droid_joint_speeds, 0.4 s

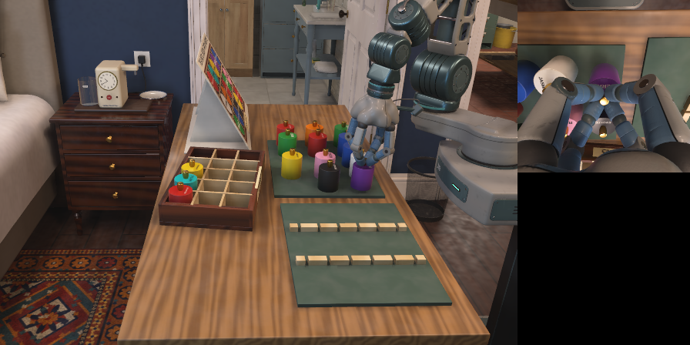R joints 51 -86 -11 147 4 39 -11, 365 -10 90, 10 0 -100, 71 70 7, 8, tips 0 -14 156, 15 0 153, 0 14 156, -13 0 156. Torso joints 596. Base. Camera 684 1111 585, -5 -90 -43, -100 4 2

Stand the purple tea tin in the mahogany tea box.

[0.02, -0.02, -0.30, -0.27, 0.05, 0.57, -0.07, 1.00, 0.000, -0.003, 0.001, 0.014, 0.000, 0.007, 0.000, 0.005, 0.003, -0.008, 0.000, 0.003, 0.000, 0.000, 0.000, 0.000]
